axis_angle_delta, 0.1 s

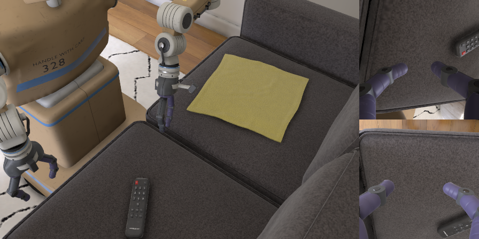R 398 -337 137, 0 0 -100, 0 100 0, 62, tips 0 -40 146, 0 39 147. L 497 26 96, 24 -44 -87, 29 -82 49, 29, tips 0 23 146, 0 -22 146. Camera 972 -488 942, -41 50 -76, 78 62 -1

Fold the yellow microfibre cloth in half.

right position: 0.0 0.0 0.0; rotation: -0.96 -0.28 -0.03 0.1; gripper: 6.2; thumb: 0.0 0.0 0.0; index: 0.0 0.0 0.0
left position: -0.7 3.3 -0.3; rotation: -0.07 0.54 0.84 16.1; gripper: 2.9; thumb: 0.0 0.0 0.0; index: 0.0 0.0 0.0
